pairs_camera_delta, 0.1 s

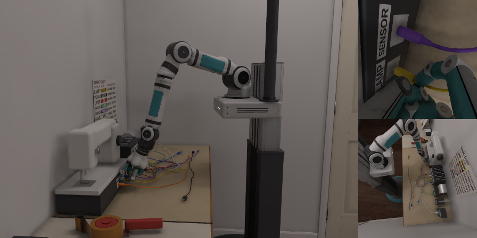R -238 298 1502, -41 91 9, 67 37 -64, 22, tips 0 24 114, 8 -2 131, -16 -18 82, -5 8 131, -27 -7 147. Base. Camera 561, 0 -99 -15

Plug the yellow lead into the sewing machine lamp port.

position x=-3 y=-1 z=+0 rotation rx=-0.1 ry=-0.1 rz=+0.4 grip=-15 thumb thumb_x=+0 thumb_y=+4 thumb_z=-7 index index_x=-7 index_y=+2 index_z=-5 middle middle_x=+3 middle_y=+2 middle_z=+11 ring ring_x=+4 ring_y=-6 ring_z=-6 little little_x=+0 little_y=-5 little_z=-1 | base forward=+0 left=+0 turn_left=+0.0
